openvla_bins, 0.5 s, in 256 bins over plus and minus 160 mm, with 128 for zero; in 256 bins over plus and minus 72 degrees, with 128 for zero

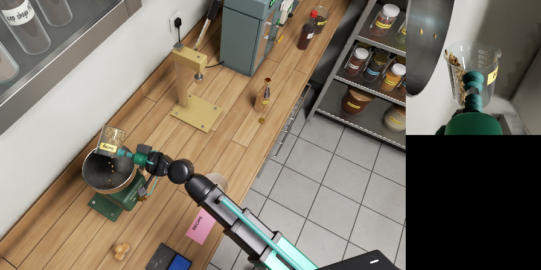R -246 50 882, -95 -27 16, -17 3 -98, 0. Camera 1220, 0 -51 -86

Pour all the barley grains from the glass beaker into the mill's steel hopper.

125 134 124 144 133 125 0
